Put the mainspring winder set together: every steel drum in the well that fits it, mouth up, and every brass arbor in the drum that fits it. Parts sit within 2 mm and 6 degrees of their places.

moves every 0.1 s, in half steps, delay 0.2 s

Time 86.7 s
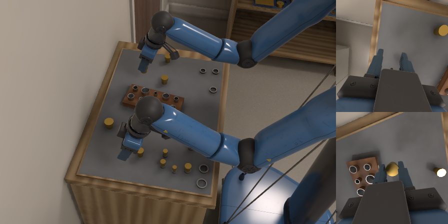C552 R488748496471595509531500595029e579721489 L476744403466594505516500599041e567723388

R523500406500500504500
R521502421502500504500
R516506441502498504500
R510510462
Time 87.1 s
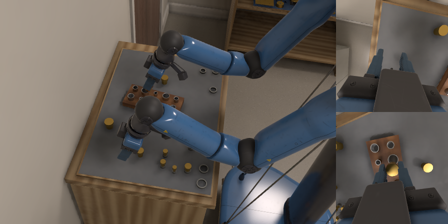C552 R493748474468594511532500595029e585724480 L476744403466594505516500599041e567723388

R506506481499500503500
hold
R500498500
hold
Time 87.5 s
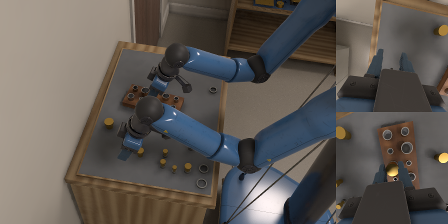C552 R496749465466593511531500595029e588725477 L476744403466594505516500599041e567723388

hold
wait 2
R502504499499500498500
R503510501497500499500
R503508501
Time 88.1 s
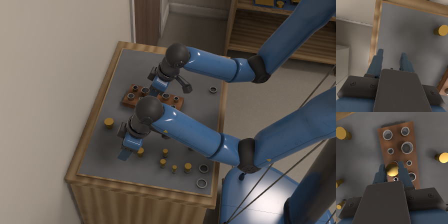C552 R496749465466593511531500595029e587725477 L476744403466594505516500599041e567723388

R502504499
R500502500498500496500
R498502501498500492500
R498504501497500490500
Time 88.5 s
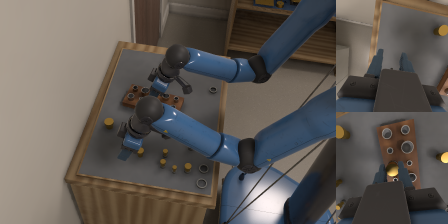C552 R496751465466594510531501595029e588725477 L476744403466594505516500599041e567723388

R498512501497500490500
R500518500496500491500
R500520500496500491500
R500512500
